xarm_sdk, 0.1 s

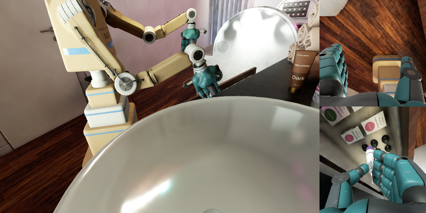R 641 -296 679, 39 10 -92, -11 99 6, 9, tips 0 -23 179, 43 12 183, 14 12 183, -14 12 183, -43 12 183. L 651 242 777, -5 0 -100, 0 -100 0, 156, tips 0 97 180, 43 -93 183, 14 -93 183, -14 -93 183, -43 -93 183. Camera 338 -1090 1125, 2 86 -50, 99 -9 -11
right.set_servo_cartesian([640.8, -295.8, 678.9, 176.5, 23.4, -174.8])
right.set_gripper_position(48)
right.move_thumb(0.0, -22.8, 179.2)
right.move_index(42.7, 11.8, 183.4)
right.move_middle(14.2, 11.9, 183.4)
right.move_ring(-14.2, 11.9, 183.4)
right.move_little(-42.7, 11.8, 183.3)
left.set_servo_cartesian([651.4, 241.9, 776.8, -179.9, 2.7, 0.0])
left.set_gripper_position(850)
left.move_thumb(0.0, 96.6, 180.2)
left.move_index(42.7, -93.4, 183.4)
left.move_middle(14.2, -93.4, 183.4)
left.move_ring(-14.2, -93.4, 183.4)
left.move_little(-42.7, -93.4, 183.4)

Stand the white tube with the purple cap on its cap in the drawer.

right.set_servo_cartesian([646.6, -308.0, 652.8, 176.9, 23.5, -174.7])
right.set_gripper_position(0)
right.move_thumb(0.0, 3.2, 168.2)
right.move_index(42.7, -0.2, 178.1)
right.move_middle(14.2, -0.1, 178.1)
right.move_ring(-14.2, -0.2, 178.1)
right.move_little(-42.7, -0.2, 178.1)
left.set_servo_cartesian([651.6, 241.8, 776.3, -179.9, 2.8, 0.0])
